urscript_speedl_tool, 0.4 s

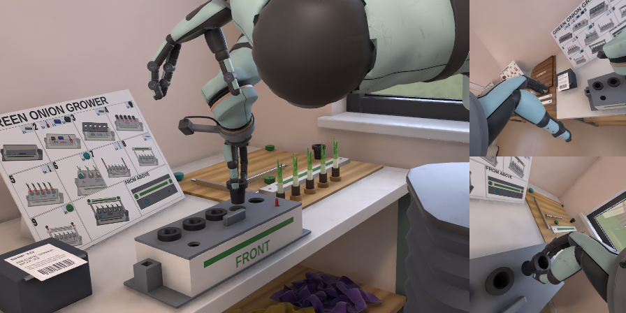R -8 292 968, 1 100 1, 18 -1 98, 33, tips 13 15 104, 20 60 106, 5 61 105. L -53 87 707, 0 100 0, 99 0 -16, 81, tips 13 10 103, 18 -89 104, 3 -90 105. Base. Camera 421, -1 25 97, 100 5 0

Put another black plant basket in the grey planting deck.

speedl(in_tool([0.005, -0.006, 0.013, 0.00, 0.00, -0.03]), a=5) # right
rq_move(198) # right
set_thumb([0.002, 0.000, -0.001]) # right
set_index([0.000, 0.000, 0.000]) # right
set_middle([0.000, 0.003, 0.000]) # right
speedl(in_tool([0.001, 0.000, 0.000, 0.00, 0.00, 0.00]), a=5) # left
rq_move(0) # left
set_thumb([0.000, 0.000, 0.000]) # left
set_index([0.000, 0.000, 0.000]) # left
set_middle([0.000, 0.000, 0.000]) # left
set_base([0.000, 0.000, 0.000])
